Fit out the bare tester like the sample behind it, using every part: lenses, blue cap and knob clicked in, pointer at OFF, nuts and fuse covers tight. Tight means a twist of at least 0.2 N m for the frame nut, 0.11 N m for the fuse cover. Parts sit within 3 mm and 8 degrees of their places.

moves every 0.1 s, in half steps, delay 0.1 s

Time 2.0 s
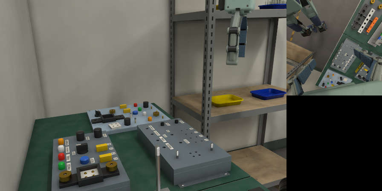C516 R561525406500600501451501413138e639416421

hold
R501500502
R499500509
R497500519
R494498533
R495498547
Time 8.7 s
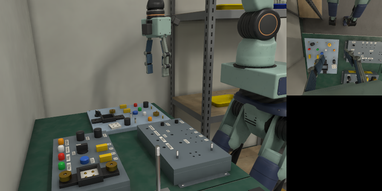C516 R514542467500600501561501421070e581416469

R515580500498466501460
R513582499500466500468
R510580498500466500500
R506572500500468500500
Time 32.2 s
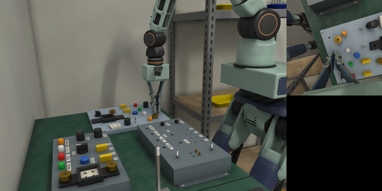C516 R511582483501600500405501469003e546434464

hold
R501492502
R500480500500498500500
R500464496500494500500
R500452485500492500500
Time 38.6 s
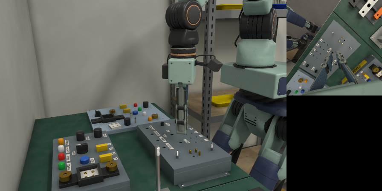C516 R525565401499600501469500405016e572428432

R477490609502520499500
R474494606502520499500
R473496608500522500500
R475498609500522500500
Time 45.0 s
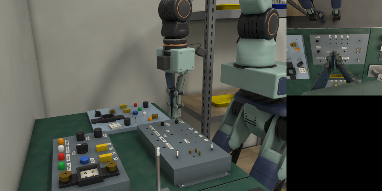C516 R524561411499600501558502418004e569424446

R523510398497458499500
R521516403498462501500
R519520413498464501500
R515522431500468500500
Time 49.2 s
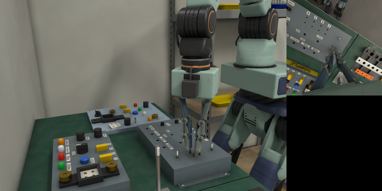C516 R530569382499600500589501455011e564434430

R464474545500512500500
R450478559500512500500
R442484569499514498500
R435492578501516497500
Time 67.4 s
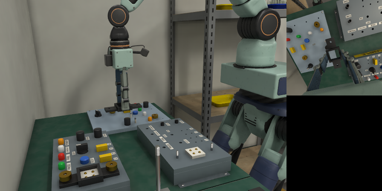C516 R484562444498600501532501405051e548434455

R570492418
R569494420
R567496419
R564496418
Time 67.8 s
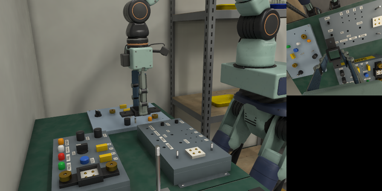C516 R499561426499600501532501405051e558429448

R566498417499500498500
R567500419
R565502422
R567504419
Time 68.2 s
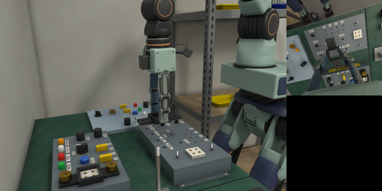C516 R513560408499600501531501405051e565428441

R568506418
R560512430
R547516445
R532518461
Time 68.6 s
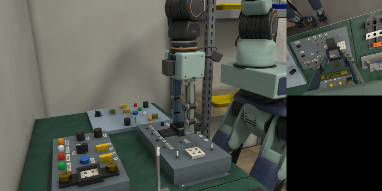C516 R527562392499600501531502405051e570428434

R520518475
R510518487
R504516494
R501512497
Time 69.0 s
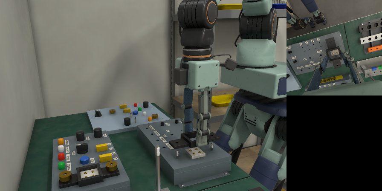C516 R532566385499600501531501405051e571431430

R500508500
hold
hold
hold
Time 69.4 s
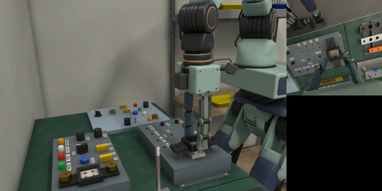C516 R532568385499600501531501405051e570432429

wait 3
R500502500
R502506499
R502508499
R500512500
R500514500
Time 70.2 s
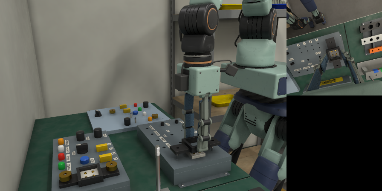C516 R532569385499600501531501405051e570432428

R500514500
R500510500
R500508500
hold
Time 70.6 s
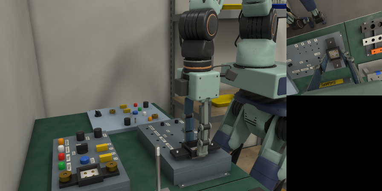C516 R532572385499600501532501405051e569433427

hold
R500500500
hold
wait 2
R500506500
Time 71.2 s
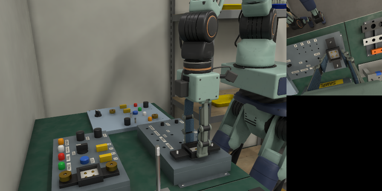C516 R532572385499600501532501405051e568434426

R500512500
hold
hold
R500502500
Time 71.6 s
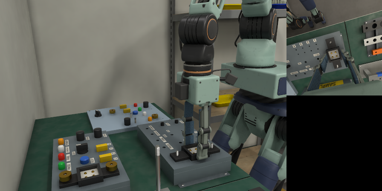C516 R532574385499600501532501405051e568435426

hold
R500502500500500500515
R500502500500500500508
hold
hold
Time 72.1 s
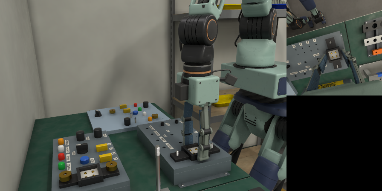C516 R532574385499600501532501405059e568435426

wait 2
R500490500
R501480502
R499470503
R496462506500498500500
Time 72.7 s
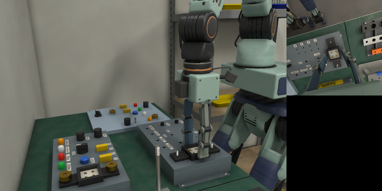C516 R532572385499600501532501405059e569434427

R493462525500494500500
R488470550500488500480
R480476573500484500500
R475482588502482499500
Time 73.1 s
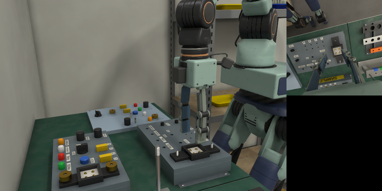C516 R531565391499600500536501407058e571429433

R474486597502482499500
R471492600500480500500
R471498600500478500500
R473504604502476499500
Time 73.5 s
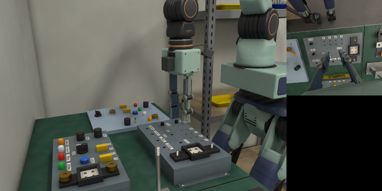C516 R525561411499600500549500413039e570424446

R473508604502476499500
R474508601503476501500
R475510603503474501500
R473512604500472500500
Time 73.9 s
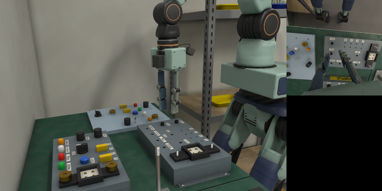C516 R519563434499600500564500423039e567422456

R474520601500474500500
R475528599503474501500
R477530587503476501500
R480530573502476499500
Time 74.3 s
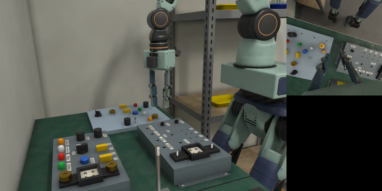C516 R514567456499600500578500438039e561424466

R486526551503478501500
R490522530501480502500
R495518515501482502500
R497516508500482500500
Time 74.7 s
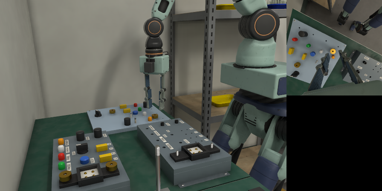C516 R511573468499600500588500452039e554427472

R501510502500486500500
R498506501501488502500
R500502500
hold
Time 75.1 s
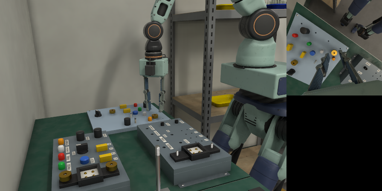C516 R510575469499600500593501462039e552429474

hold
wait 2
R500506500
R499514498
R499520498
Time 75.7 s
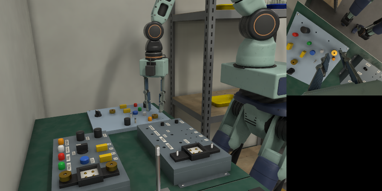C516 R510576469498600500593501463039e552429474

R499520498
R499518498
R500516500
hold
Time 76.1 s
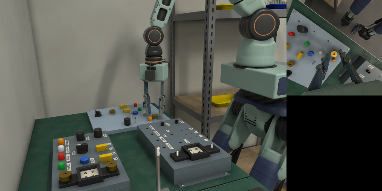C516 R510580469499600500593501463039e549431473

R500502500
hold
hold
hold
R500500500500500500461
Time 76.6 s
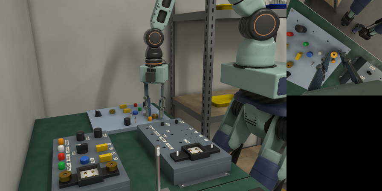C516 R510581469499600500593501463039e548432473

hold
hold
hold
hold
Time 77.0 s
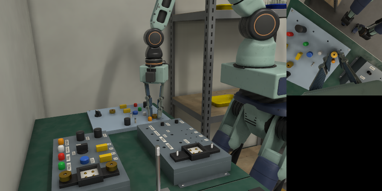C516 R510581469499600500593501463025e548432473

hold
hold
hold
R500492500
R500480500500498500500
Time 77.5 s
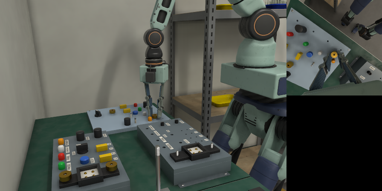C516 R510581469499600500593501463024e548432473

R501464497500492500500
R503454492501484497500
R504448468501470497500
R506450441500456500500
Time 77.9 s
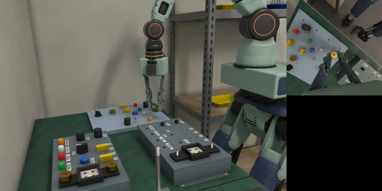C516 R511573468499600500596501471024e553428474

R508456419500444500500
R512466407500436500500
R512474400499430498500
R515478397497424499500
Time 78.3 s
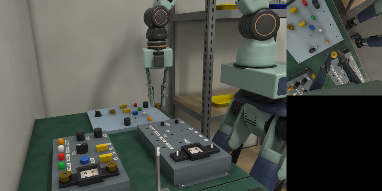C516 R513564450499600500599501515024e560424470

R513482393497418499500
R511486394498414501500e490508470
R513492393500414500500
R516494390500412500500
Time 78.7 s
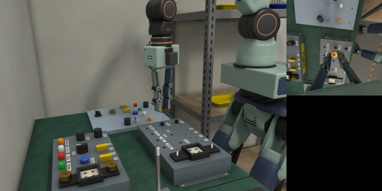C516 R515560427500600499571501571024e560424464

R515498397498414501500
R515502399497414499500
R515506397497416499500
R511508394498416501500
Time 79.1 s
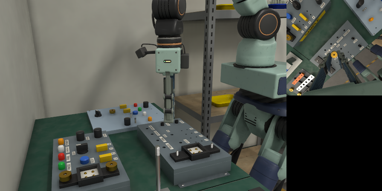C516 R518560404501600500513500599024e554429457

R509512410498424501500
R508516428498428501500
R504518451498436501500
R502518469500444500500
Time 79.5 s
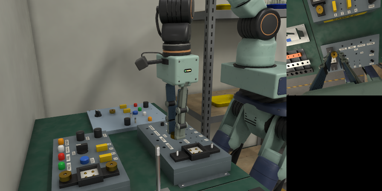C516 R519563386501600500457501590024e546437450

R502518484500456500500
R501516493498468501500
R499512498498484501500
R500506500
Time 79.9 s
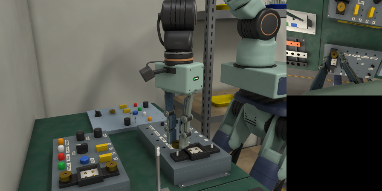C516 R519567382501600500432501573024e541442448

hold
R500500500500500500500
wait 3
R500502500
R500504500
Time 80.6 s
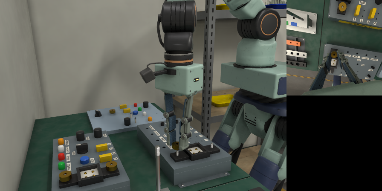C516 R519567382501600500431501573024e541443448

R499506498
R499508498
R500510500
R500510500
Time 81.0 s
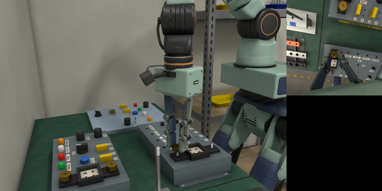C516 R519569382501600500432501573024e540443447

R500510500
R500508500
hold
hold
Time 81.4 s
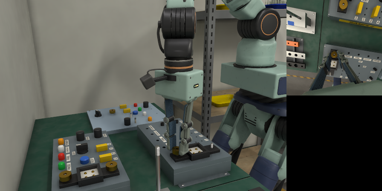C516 R519570382501600500431501573024e540444446

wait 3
R499502498500532500500
R498502501500566500500
R498502501500588500500
R498502501500600500500
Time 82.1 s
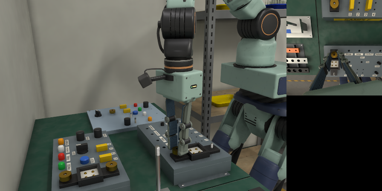C516 R519570382501600499451501587024e542443445

R498502501500606500500
R498502501500608500500
R498502501501610502500
R498504501501608502500
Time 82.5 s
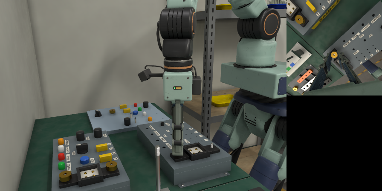C516 R520570382501600499526501597024e547441440

R499504503500608500500
R499504503500608500500
R499504503502608499500
R499504503502608499500
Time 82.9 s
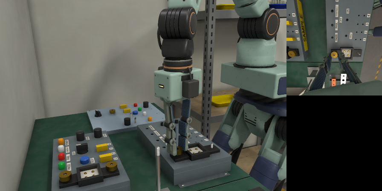C516 R520570382499600498588501547024e553438435

R501504502502608499500
R501504502502608499500
R501504502502608499500
R501502502502606499500
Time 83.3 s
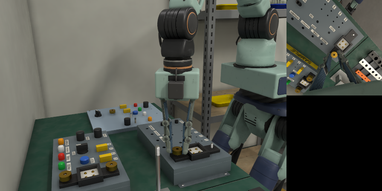C516 R521570381499600499594501467024e559438429

R501502502502606499500
R501502502500608500500e531504470
R503502501500608500500
R503502501500606500500
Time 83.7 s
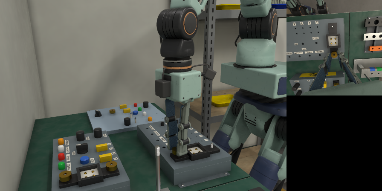C516 R520571381499600500541501409024e565438423

R503502501500606500500
R503502501500606500500
R502502499500608500500
R502502499500610500500
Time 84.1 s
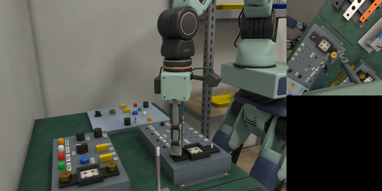C516 R520571381500600501462501407024e571439418

R502502499500608500500
R502502499500606500500
R502502499500606500500
R502502499500608500500
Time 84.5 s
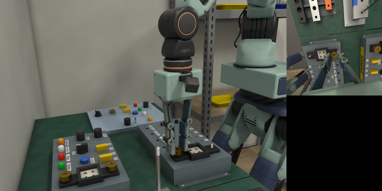C516 R519571381501600501406501465024e577441413

R500502500500608500500
R500502500500606500500
R500502500500592500500
R499502498500576500500e523520476
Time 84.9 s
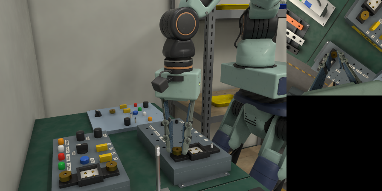C516 R519571382501600500410501544024e583444407

R499502498500546500500
hold
hold
R500502500500500500515
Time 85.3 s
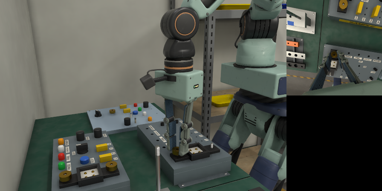C516 R519571382501600500432501573024e586447404

R500502500500500500508
hold
hold
R500500500500494500500
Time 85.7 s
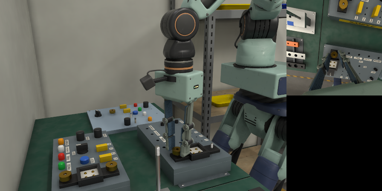C516 R519571382501600500432501573033e586447404

R500500500500468500500
R498500501500438500500
R498500501500414500500
R500498500500398500500
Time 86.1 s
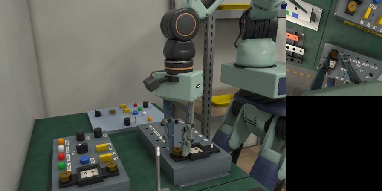C516 R519571382501600500416501555032e584446405

R500498500500392500500
R500500500500390500500
R500500500500390500500
R500500500500394500500
